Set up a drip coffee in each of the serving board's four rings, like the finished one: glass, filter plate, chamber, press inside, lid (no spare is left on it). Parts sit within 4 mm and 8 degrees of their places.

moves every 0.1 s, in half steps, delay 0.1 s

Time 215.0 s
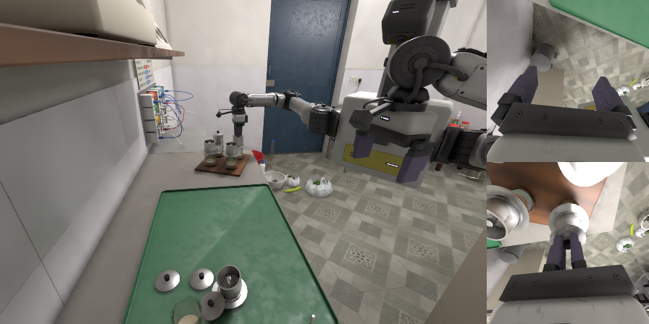C525 R497594534500600499484501599012e569554570 L568546346500600500471500596094e640525316

hold
hold
hold
hold
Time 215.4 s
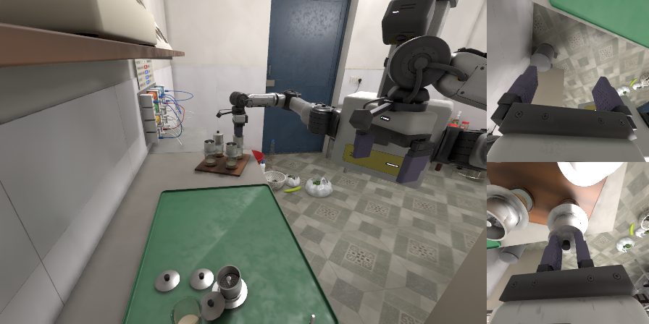C525 R497594534500600499484501599025e570554570 L568546346500600500471500596094e640525316

hold
R500480500
R499460497
R497452492e492490499
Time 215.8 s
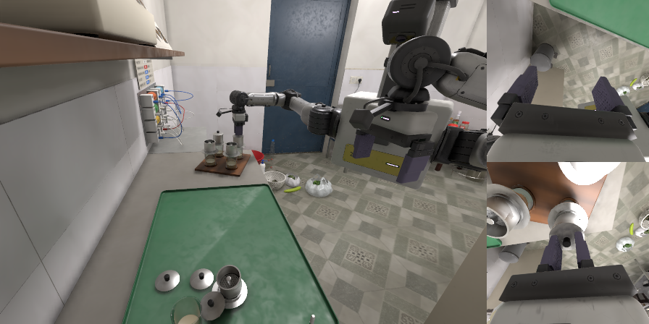C525 R497591534500600499484501599025e570554570 L568546345500600500471500596094e640525316

R497456483e486492498
R497464468e474492495
R494472451500500500505
R492480435e459470488
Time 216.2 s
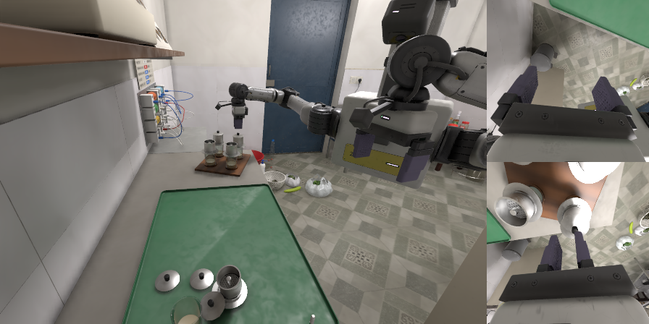C525 R496582528500600500484500599025e566551570 L568546346500600500471500596094e640524316

R490486421e451466487
R488496409
R488502400
R488504396
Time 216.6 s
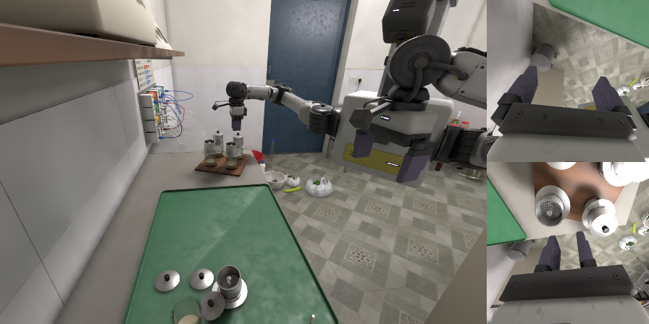C525 R494580510500600500484500599030e555546566 L568546346500600500471500596094e640524316

R485504397
R486510395
R485514392e406518447
R487516393e405526438
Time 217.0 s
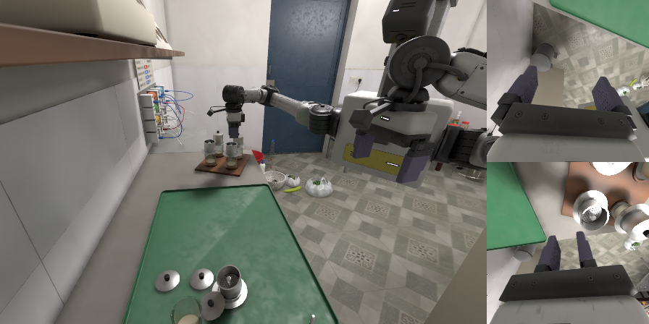C525 R492582487500600500484500599030e536547558 L568546346500600500471500596094e640524316

R489518394
R488518396
R488518396
R488518396
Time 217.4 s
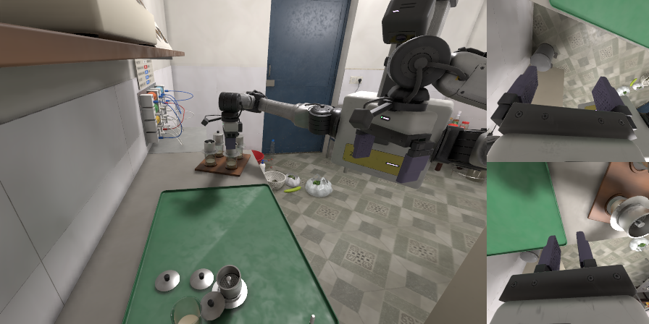C525 R489585464500600500484500599030e516552543 L568546346500600500471500596094e640524316

R488518396
R487520393
R488520396e446526401
R490522397e455522401
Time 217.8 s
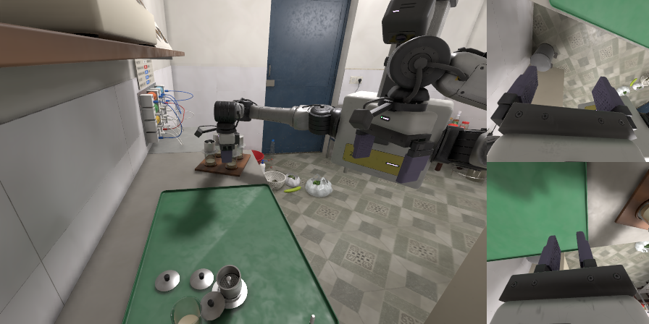C525 R487590441500600500484500599030e501559522 L568546346500600500471500596094e640525316

R490520397e462516404
R490524397
R489524394
R487526393
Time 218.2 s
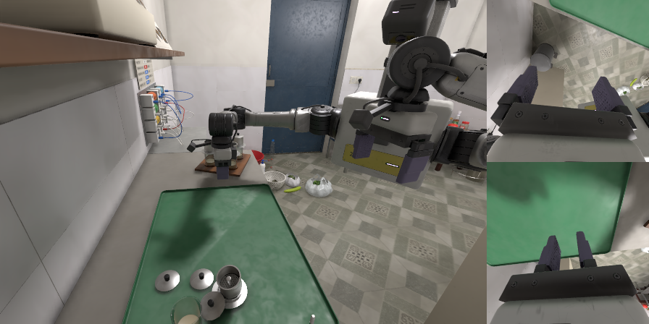C525 R485594418500600500484500599030e493563501 L568546346500600500471500596094e640525316

R485526392
R487524398
R487524402
R485526401
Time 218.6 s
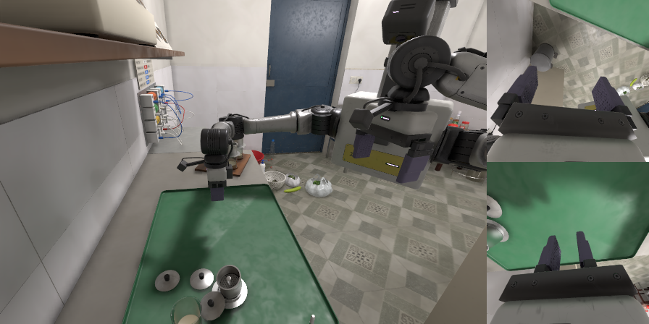C525 R482600395500600500484500599030e490567477 L568546345500600500471500596094e640525316

R484528399
R487528398
R488530400
R487532402
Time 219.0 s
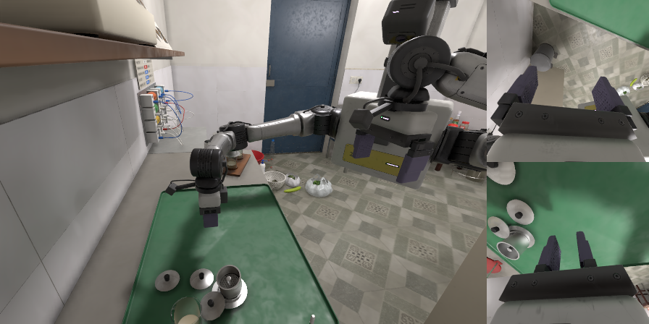C525 R480606373500600500484500599030e493569455 L568546345500600500471500596094e640525316

R486534404
R487534413
R487534426
R490532454
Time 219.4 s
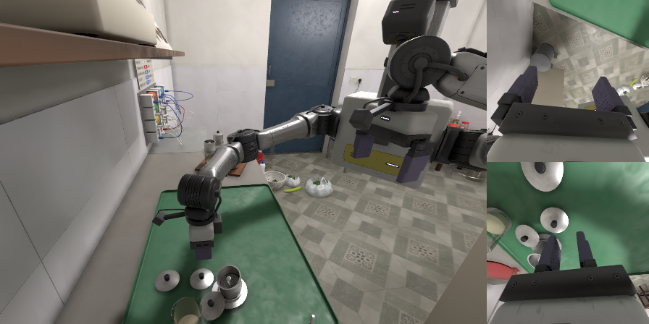C525 R478614352501600500484500599030e502570432 L568546345500600500471500596094e640525316

R495528478
R495522496
R497512501
R497506501
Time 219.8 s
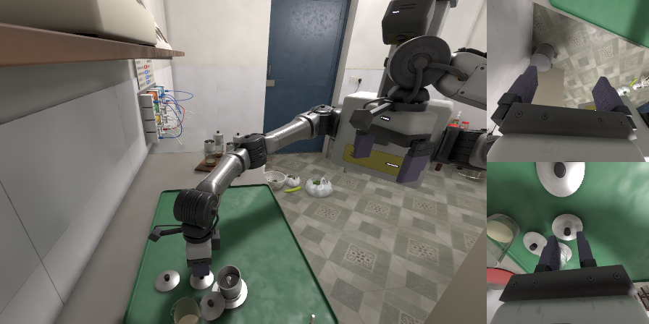C525 R477619348500600500484500599030e508571423 L568546346500600500471500596094e640525316

hold
hold
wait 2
R500512500
R498526499
